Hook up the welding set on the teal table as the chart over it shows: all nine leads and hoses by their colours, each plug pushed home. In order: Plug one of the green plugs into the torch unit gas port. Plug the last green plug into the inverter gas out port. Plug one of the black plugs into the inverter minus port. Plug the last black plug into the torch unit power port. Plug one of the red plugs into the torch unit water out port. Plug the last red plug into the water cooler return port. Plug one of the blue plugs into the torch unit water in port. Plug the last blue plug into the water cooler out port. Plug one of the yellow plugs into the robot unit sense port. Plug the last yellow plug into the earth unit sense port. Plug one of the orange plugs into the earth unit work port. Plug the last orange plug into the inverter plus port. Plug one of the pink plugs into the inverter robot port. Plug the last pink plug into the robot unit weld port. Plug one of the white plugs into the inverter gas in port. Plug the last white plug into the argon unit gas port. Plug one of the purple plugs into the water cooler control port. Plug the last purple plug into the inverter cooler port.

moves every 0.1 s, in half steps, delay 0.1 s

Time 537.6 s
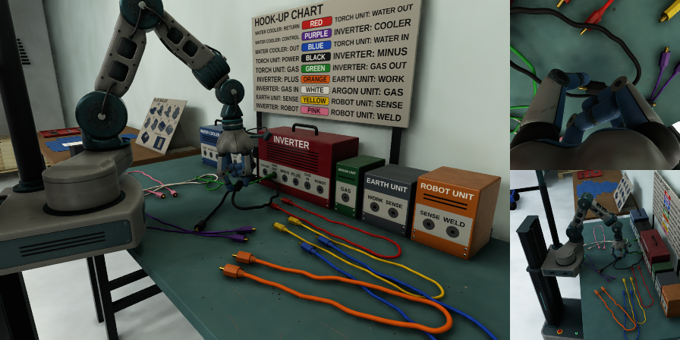C516 R487576482505600497427502432032t500475660i487500626m500526661r524500596e435461467

R504504497497456501500
R501504498498450499500
R502504497500446500500
R502504497500444500500
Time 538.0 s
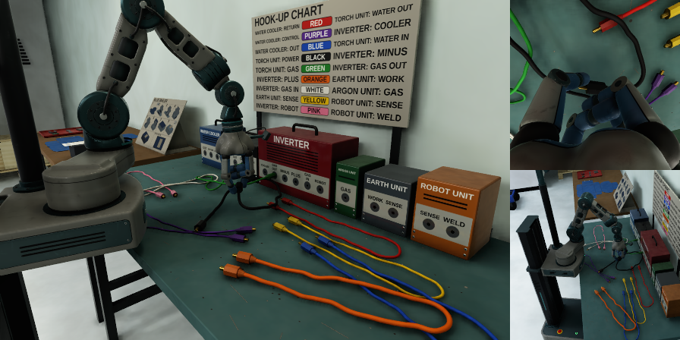C516 R488577481506600498458501409032t500475660i487500626m500526661r524500596e436460466

R504506497500440500500
R503506499501436498500
R502506497501434498500
R502506497500434500500
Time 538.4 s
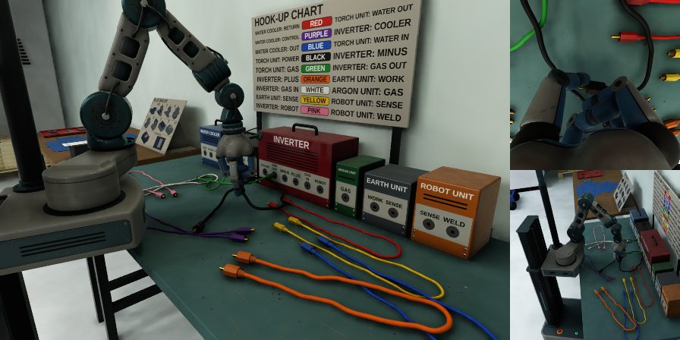C516 R488578481507600501495501400032t500475660i487500626m500526661r524500596e437460465

R501506498500434500500e506504497
R503508499500434500500
R501506498501432498500
R504506497501432498500
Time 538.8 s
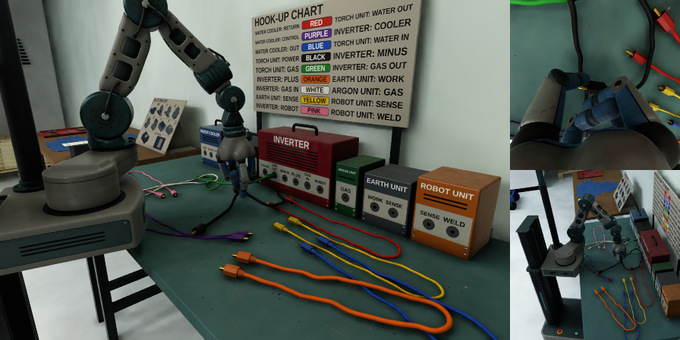C516 R489580481506600504542501409032t500475660i487500626m500526661r524500596e439460465

R502506497500434500500
R503508499500434500500
R503508499500432500500
R503506499501432498500
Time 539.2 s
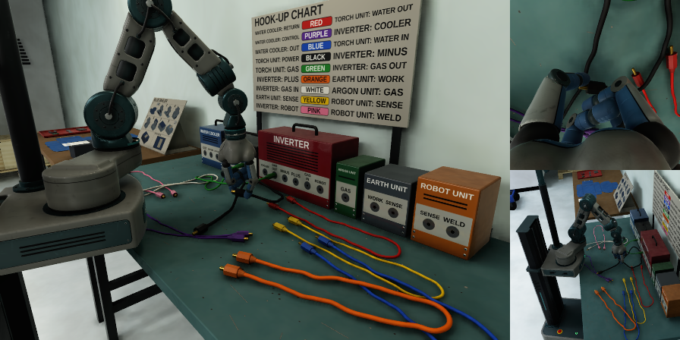C516 R489581481504600506580501440032t500475660i487500626m500526661r524500596e442460464

R501506498501434498500
R501506498502434501500
R501508498502434501500e514508499
R503508499500432500500
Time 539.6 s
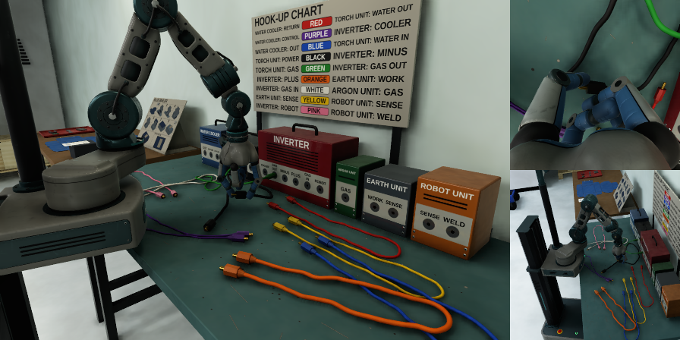C516 R489582480500600508599501483032t500475660i487500626m500526661r524500596e445461463

R500506500500432500500
R503506499500434500500
R503508499503434499500
R500508500502432501500
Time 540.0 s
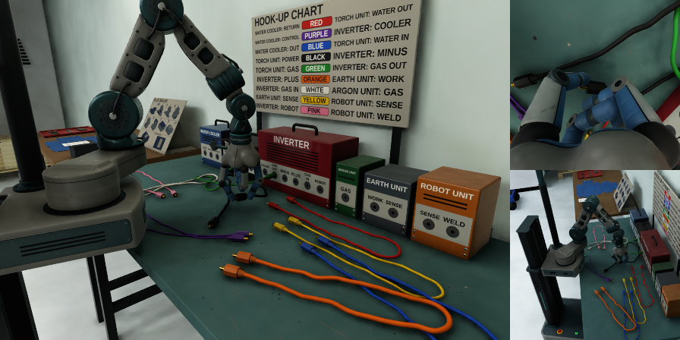C516 R490584480496600508593501537032t500475660i487500626m500526661r524500596e449462463

R500508500500432500500
R503506499500432500500
R502506501500434500500
R502506501502434501500
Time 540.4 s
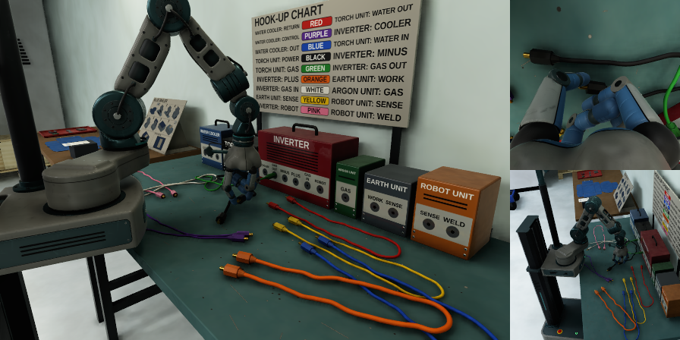C516 R490586480493600506569501572032t500475660i487500626m500526661r524500596e452463464

R502508501502434501500
R500508500500434500500
R499506502500436500500
R499506502500440500500e501506510
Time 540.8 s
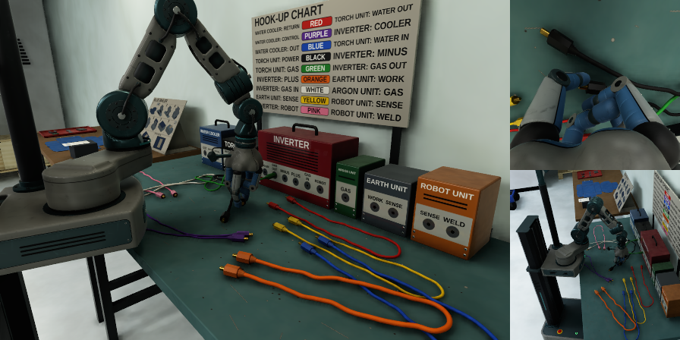C516 R490587480490600502523501597032t500475660i487500626m500526661r524500596e456464466

R500506500500444500500
R499504502500450500500
R502504501500454500500
R500504500499458502500
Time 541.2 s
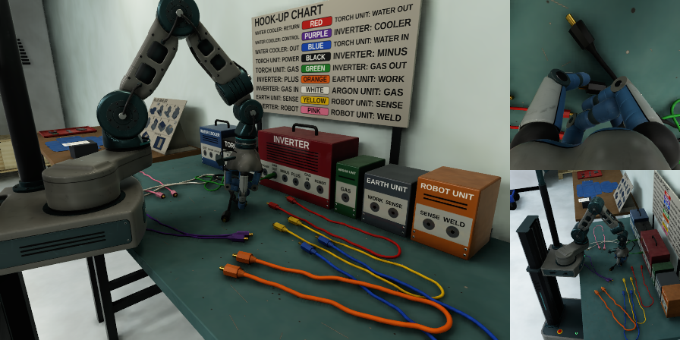C516 R490588480490599499490500600032t500475660i487500626m500526661r524500596e456465467

R500504500499462502500
R500510500500474500500
R500514500
R498512499500496500500
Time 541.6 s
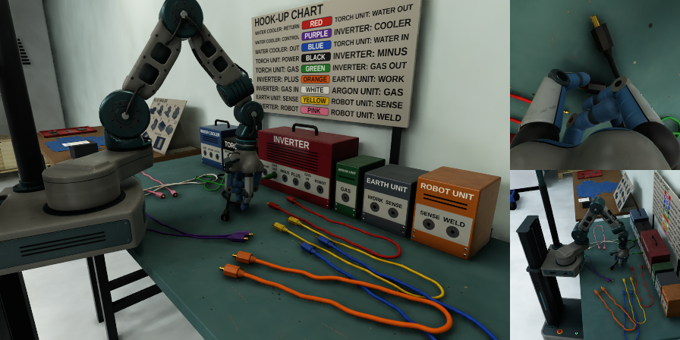C516 R490590480490599496468500595032t500475660i487500626m500526661r524500596e458466468

hold
R500502500
hold
hold
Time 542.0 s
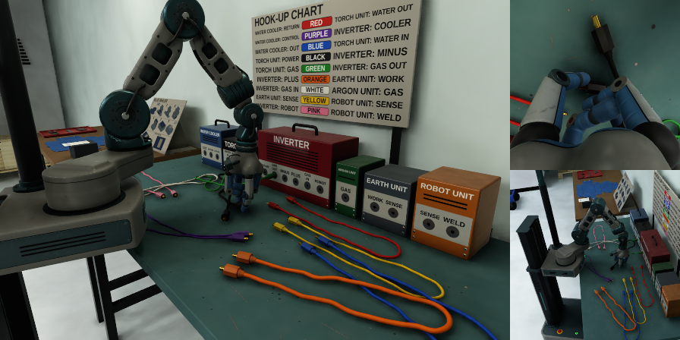C516 R490591480490599496467500594032t500475660i487500626m500526661r524500596e459466469

Rt500492498i499500500m500505499
Rt500493498i499500500
Rt500493497i500500499m500505499
Rt500493497i500500499m500505499
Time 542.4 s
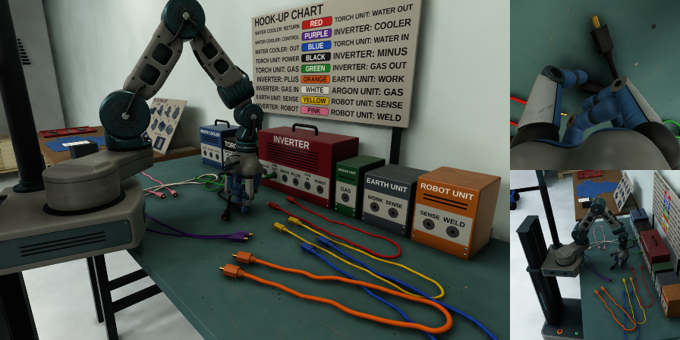C516 R490591480490599496467500594042t500468658i487500626m500529660r524500596e459467469

Rt500492498m500505499
Rt500487500m500499498
Rt500483502
Rt500491503m500496499
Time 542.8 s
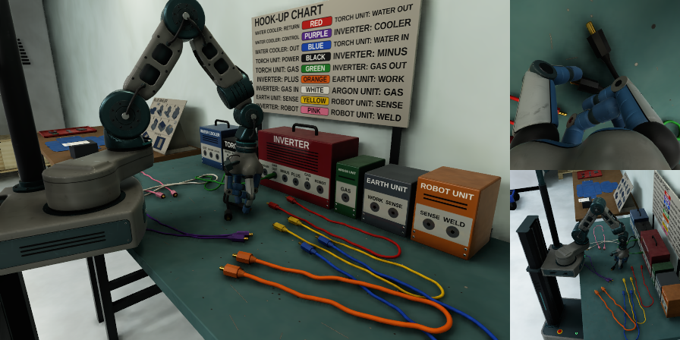C516 R490591480490599496467500594056t500457656i487500626m500531658r524500596e459466469

Rt500499502
Rt500505501
hold
hold
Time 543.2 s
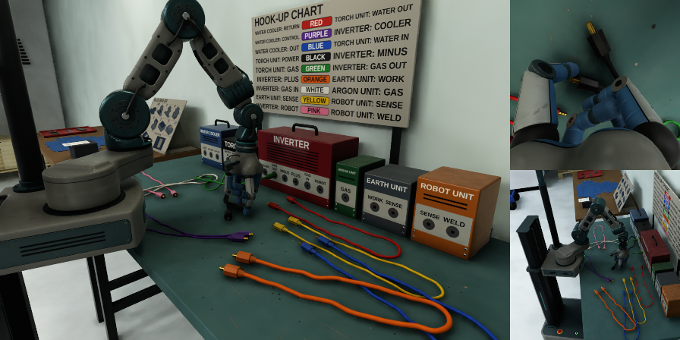C516 R490591480490599496467500594056t500453659i487500626m500529657r524500596e459466469

hold
hold
R500480500
R500460500
R500450500
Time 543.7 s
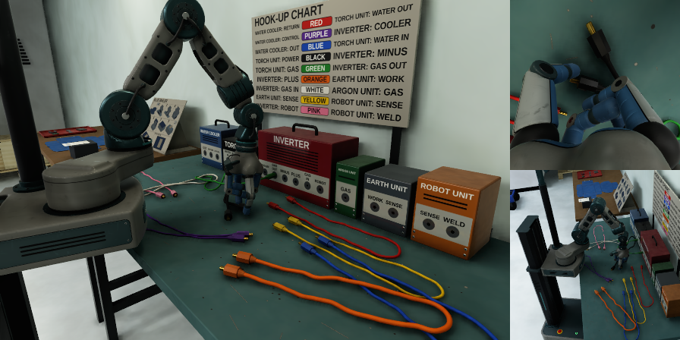C516 R490590480490599496467500594055t500454659i487500626m500528657r524500596e458466468

R500450500t500502499
R501452498t500503499
R501454498t500504499
R500470500
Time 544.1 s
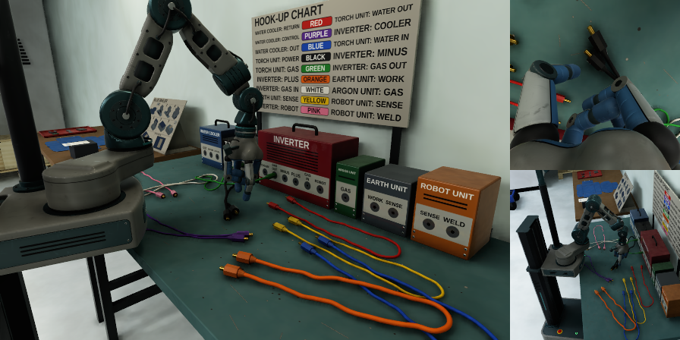C516 R490578480490599496467500594053t500457658i487500626m500528657r524500596e449460465

hold
hold
hold
hold
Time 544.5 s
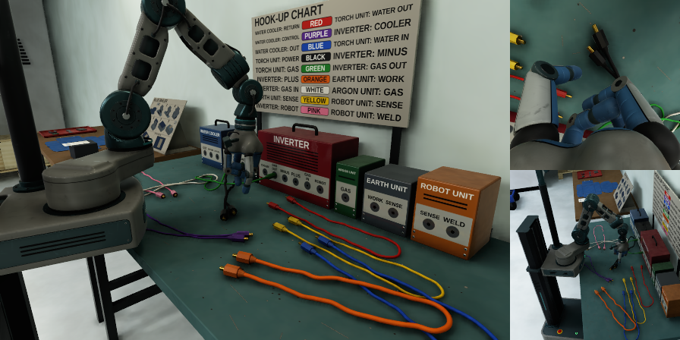C516 R490576480490599496467500594051t500459657i487500626m500528657r524500596e449460465

Rt500509502m500494500
hold
Rt500511501
Rt500513498
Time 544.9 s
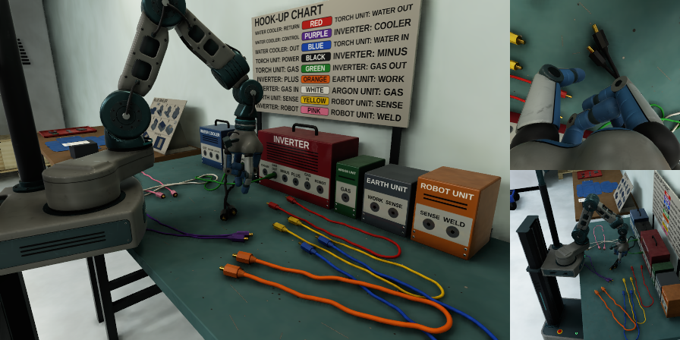C516 R490576480490599496467500594039t500466659i487500626m500524657r524500596e449460465

Rm500499500
hold
hold
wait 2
R497490496500508500500
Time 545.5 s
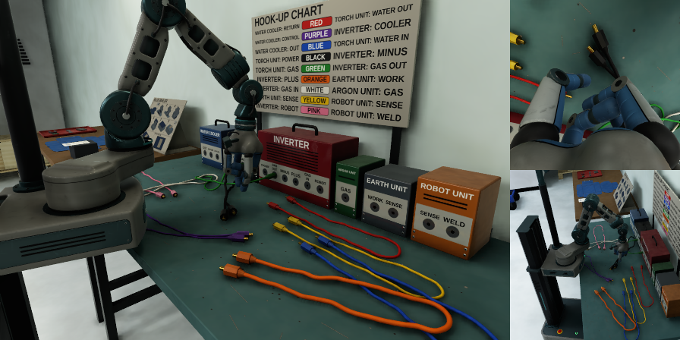C516 R490576480490599496467500594026t500478657i487500626m500522657r524500596e449460465

R494482494500518500500
R493484496500530500500
R497492498500538500500
R498498499500546500500
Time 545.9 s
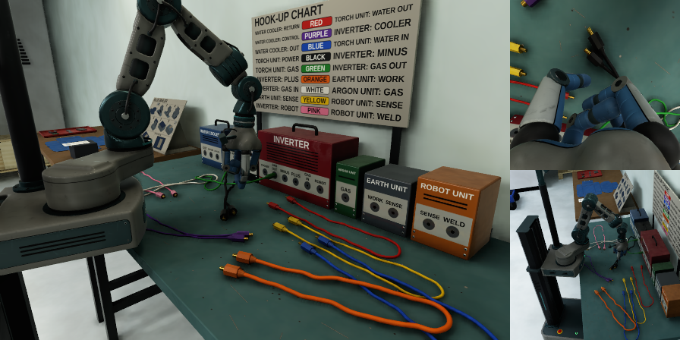C516 R489573480490599498482501598026t500478657i487500626m500522657r524500596e446459463

R499498497500550500500
R497496496501556498500
R497498496501560498500
R497498498502562501500
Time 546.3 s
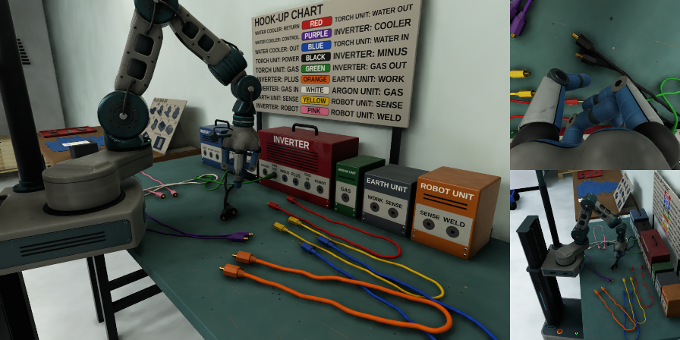C516 R489573479490599501514501599026t500478657i487500626m500522657r524500596e445458462

R497498498502564501500
R495498497500566500500
R496498495500568500500
R496498495500568500500
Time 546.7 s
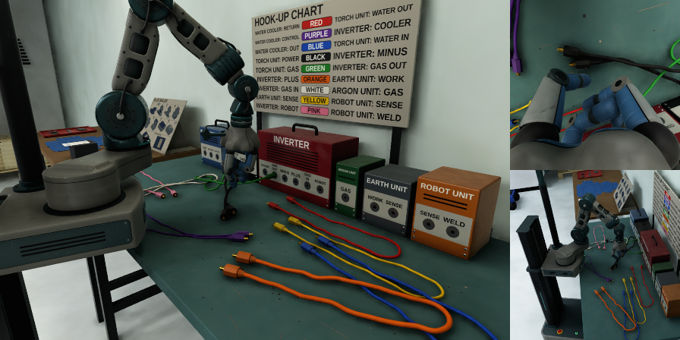C516 R488572479492599506557500582026t500478657i487500626m500522657r524500596e443458461

R495498497500566500500e479500500
R495498497500566500500
R495500497500568500500
R497500496500568500500
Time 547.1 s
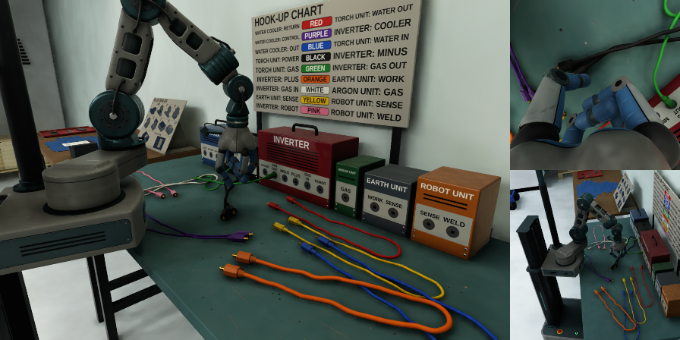C516 R487572478496600509592500540026t500478657i487500626m500522657r524500596e438457460

R495500497498568499500
R492498498497566501500
R495498497500566500500
R497500498500568500500
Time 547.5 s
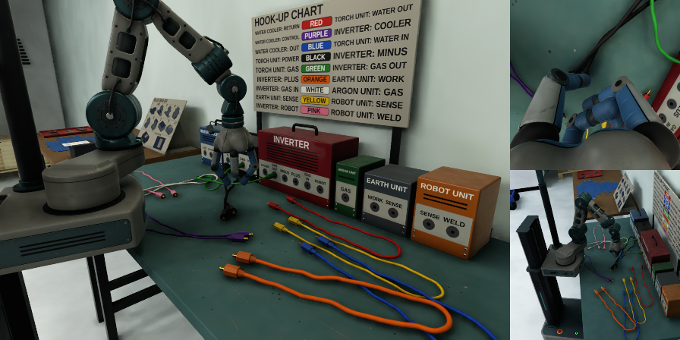C516 R486572478500600509600500498026t500478657i487500626m500522657r524500596e436457460

R495500497500568500500
R494500499500566500500
R497500498500566500500
R497500498500568500500
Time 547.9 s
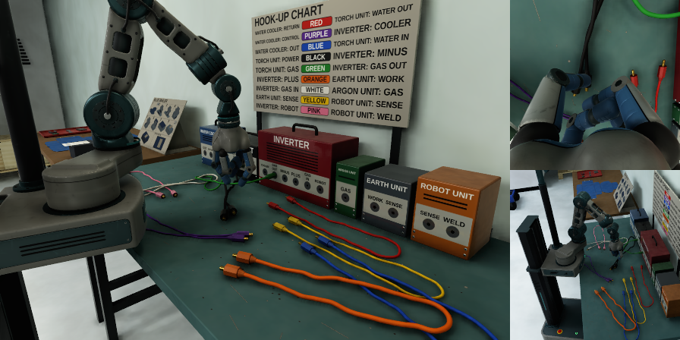C516 R485572477504600508588500452026t500478657i487500626m500522657r524500596e432456460

R496500500499568502500
R495500497499568502500
R495500497500566500500
R494502499500566500500
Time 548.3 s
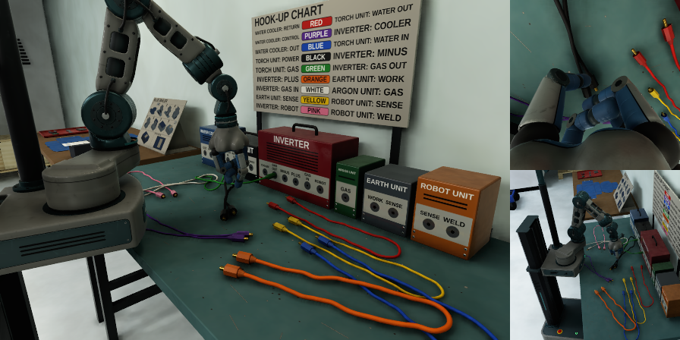C516 R484572477506600505554501416026t500478657i487500626m500522657r524500596e430456461

R496502500500568500500
R498502499499568502500
R497500498499566502500
R497500498500566500500
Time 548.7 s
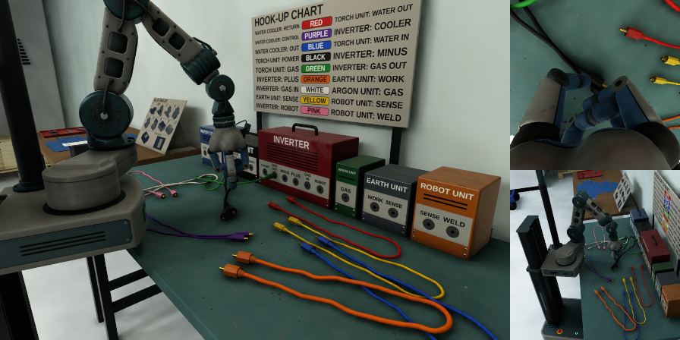C516 R483572476507600500503500400026t500478657i487500626m500522657r524500596e429456462

R497500498500566500500
R497502498500562500500
R497502501500558500500e499508506
R497502501500556500500
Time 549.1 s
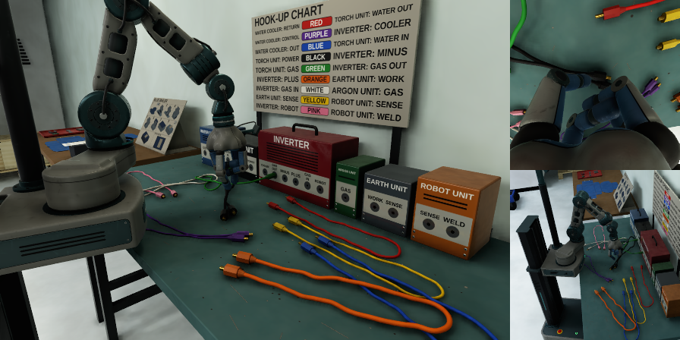C516 R483572476507600497458500409026t500478657i487500626m500522657r524500596e429457463

R497500498500552500500
R497500496500546500500
R499502497502542501500
R495508497502532501500
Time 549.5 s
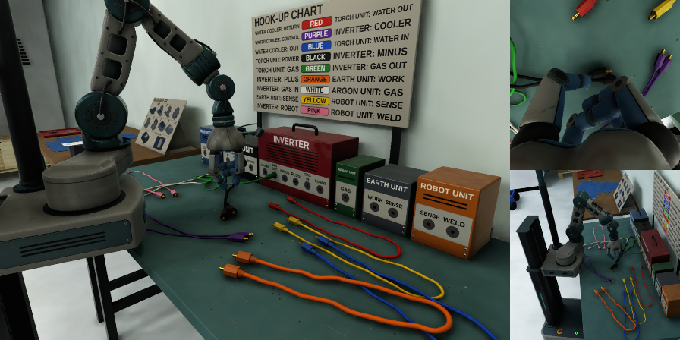C516 R482573476505600495431500427026t500478657i487500626m500522657r524500596e429458463

R493512496500522500500
R493508496500512500500
hold
hold
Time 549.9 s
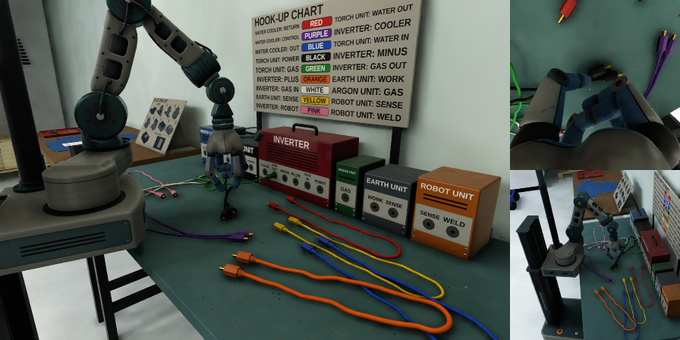C516 R481574475504600495419500441026t500478657i487500626m500522657r524500596e429458464

hold
R510516494
R517534489
R520542488499498502500
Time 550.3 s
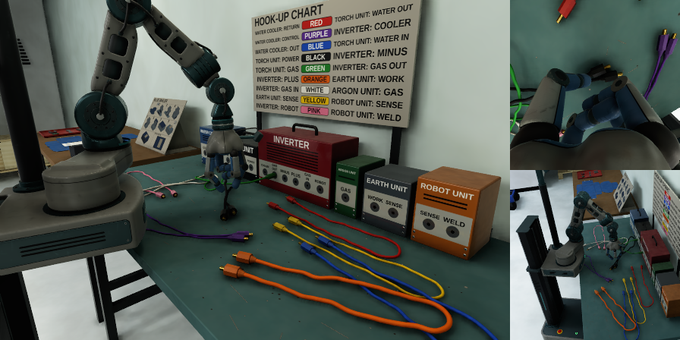C516 R482576474504600495419500441026t500478657i487500626m500522657r524500596e433459464

R517540494
R514536496
R513532498499500497500
R508524498
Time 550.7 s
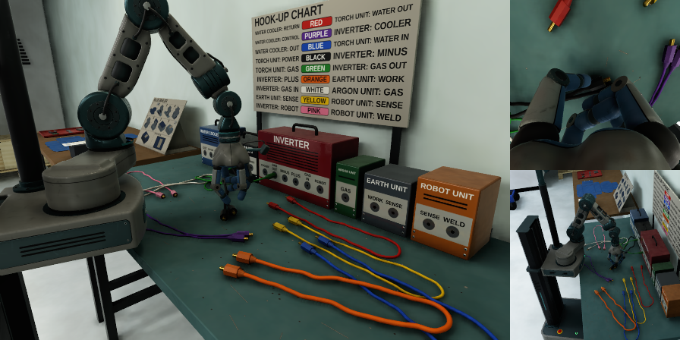C516 R485585473503600494420499440026t500478657i487500626m500522657r524500596e442463466

R504518497
R499514497
R496512495m500499500
R492512493
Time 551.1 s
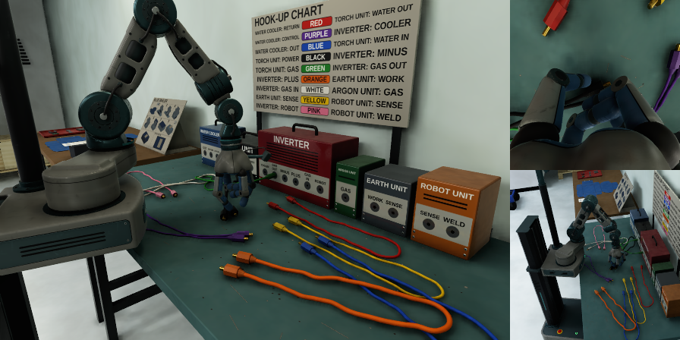C516 R486588472504600494420500440026t500478657i487500626m500522657r524500596e444464466

R492512493
R491510495m500501501
R491510495
R494508494m500502501
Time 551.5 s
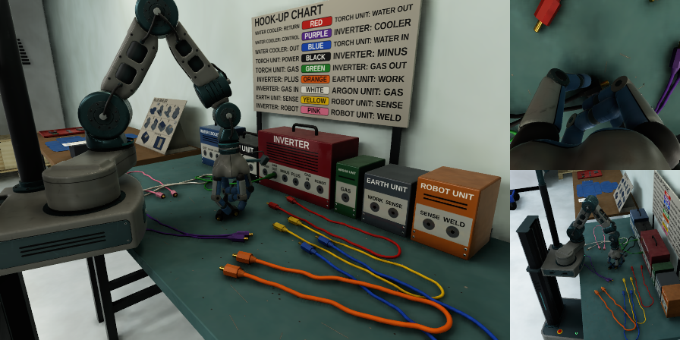C516 R484591471504600494420500440025t500478657i487500626m500522658r524500596e445464466

R496506495
R500504500
Rm500501499
Rm500500499
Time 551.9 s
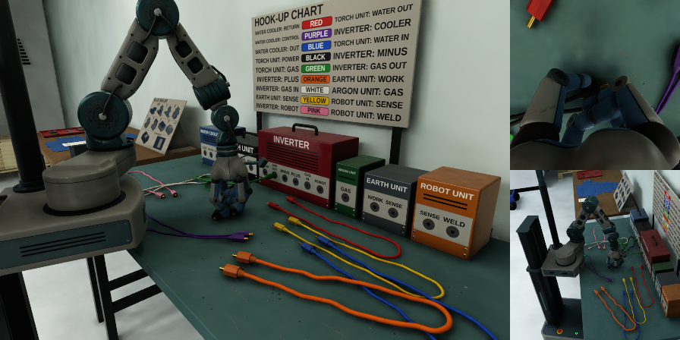C516 R484592471504600494420500440026t500478657i487500626m500523658r524500596e445465466

R502502501
R502500501m500498499
hold
Rm500498500
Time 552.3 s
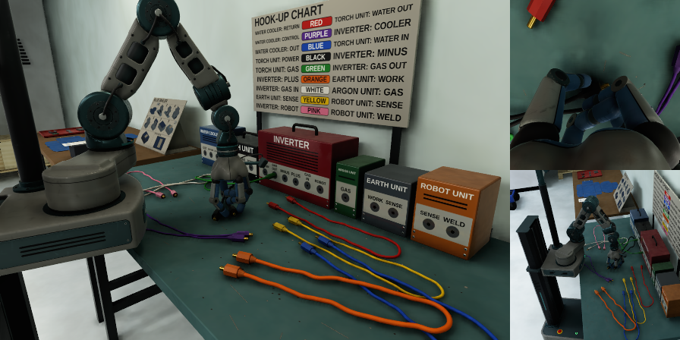C516 R484592471504600494420500440025t500478657i487500626m500522657r524500596e445465466

Rm500499500
R500492500m500500501
R499468502
R498446503m500500501
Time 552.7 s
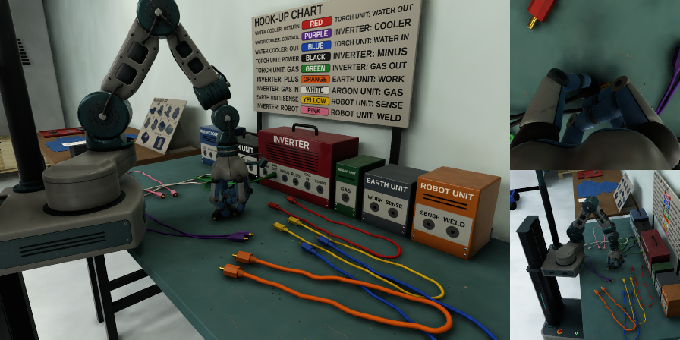C516 R484591471504600494420500440025t500478657i487500626m500522657r524500596e445465466

R497432501
R498432499
R502438497m500499499
R504452497
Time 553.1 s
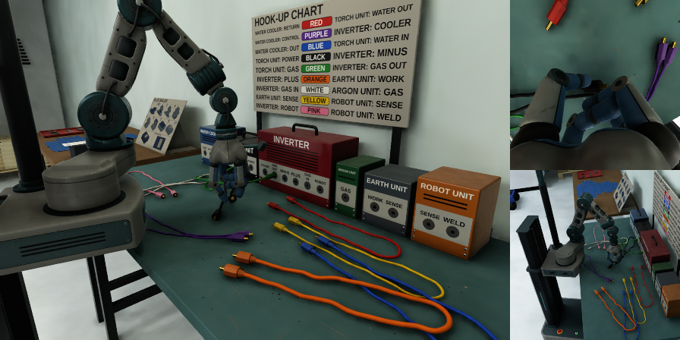C516 R483579471505600494420500440025t500478657i487500626m500522658r524500596e435459464

R503476499
R501494498
hold
hold
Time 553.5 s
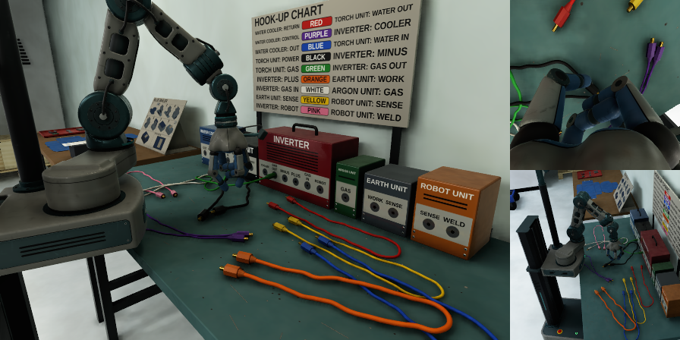C516 R484572471504600494420500440025t500478657i487500626m500522657r524500596e431457462

R500500500
hold
R488500498500502500500
R472502496500506500500
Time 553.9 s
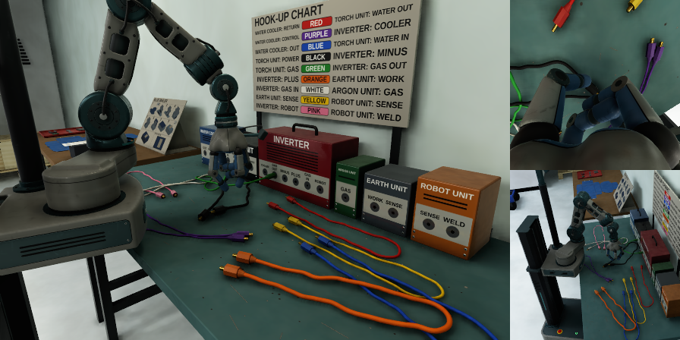C516 R484572471504600494420500440025t500478657i487500626m500522657r524500596e431457462

R457504495500510500500
R448506494500512500500
R447506493502512501500e456498494
R447504493501512503500e457500495
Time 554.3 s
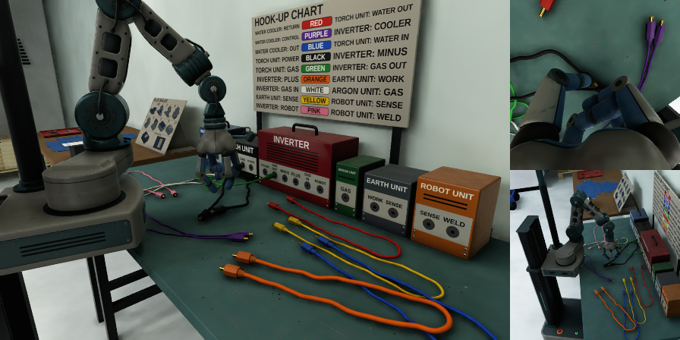C516 R475573470504600494416500446025t500478657i487500626m500522657r524500596e425456461

R455504495499508502500e463502496
R463504496500504500500e469500494
R479502497500502500500e481500497
Re494500499
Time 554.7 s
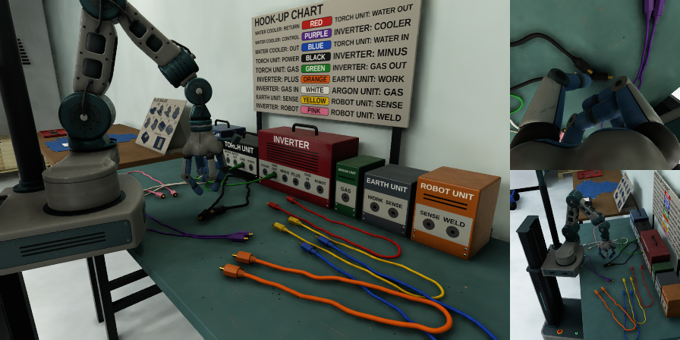C516 R466574469503600494413500451025t500478657i487500626m500522657r524500596e417456460

hold
hold
hold
Rt500492500m500506499
hold
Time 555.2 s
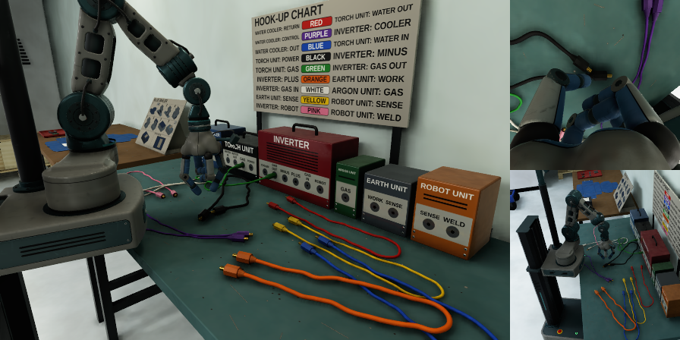C516 R465574469503600494413500451025t500478657i487500626m500522657r524500596e416456460

Rt500493500m500507500
Rm500505501
hold
hold
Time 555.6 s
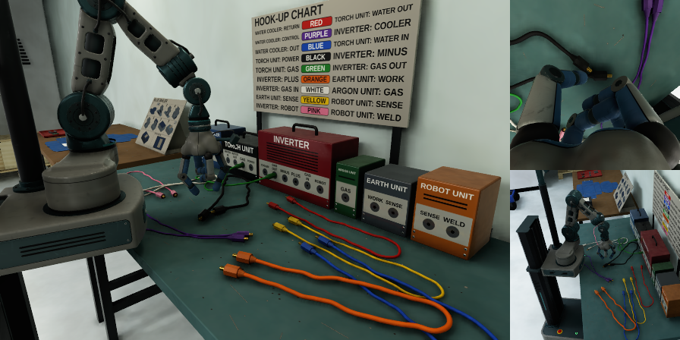C516 R466574469503600494413500451041t500469657i487500626m500529657r524500596e416456460

hold
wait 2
R499516490
R496532482500502500500
R495542481500504500500e523516499
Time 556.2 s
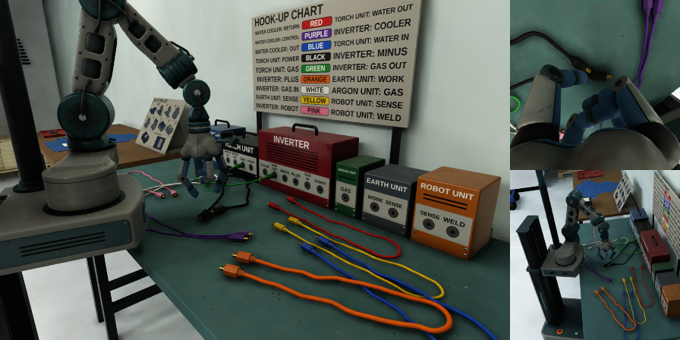C516 R465576467503600494413500451042t500469657i487500626m500530658r524500596e417456460

R497542485500504500500
R496542486498504499500
R500538491498506499500
R499534493
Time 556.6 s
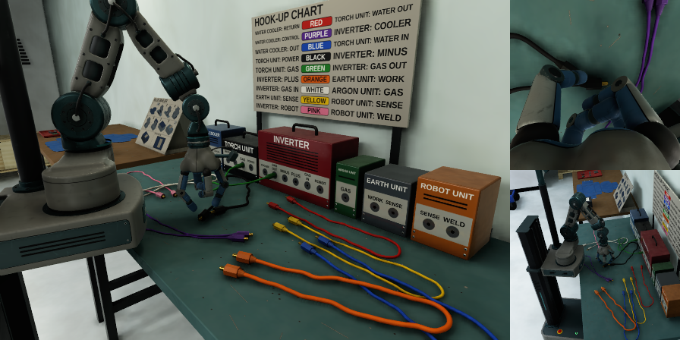C516 R465586464503600493411499454042t500469657i487500626m500530658r524500596e425460461

R496528495501502498500
R499524497501502498500
R503518499
R513510498
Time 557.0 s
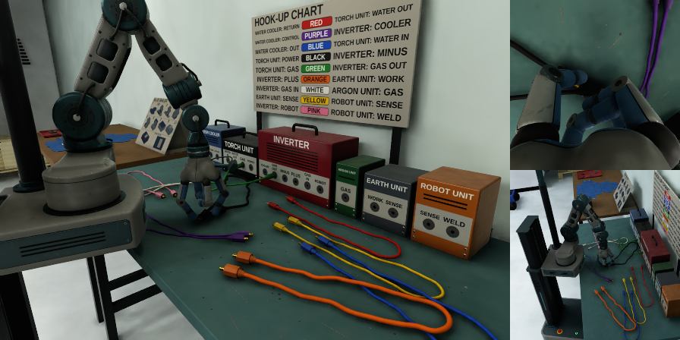C516 R465591463503600494410500456042t500469657i487500626m500530658r524500596e429463462

R524502497
R531500497
R532500495
R532500495
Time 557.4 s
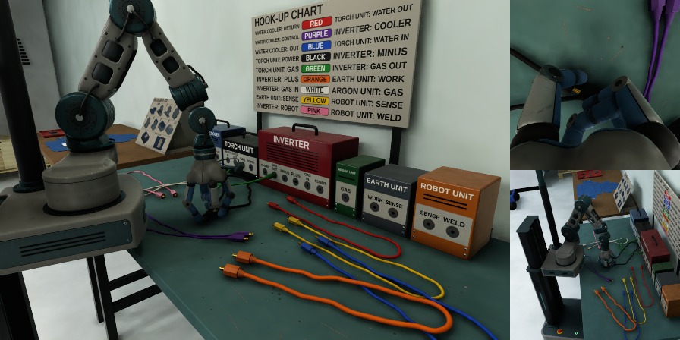C516 R469592463503600494410500456042t500469657i487500626m500530658r524500596e432463462

R531500497
R531500497
R530498496
R520500497m500500499
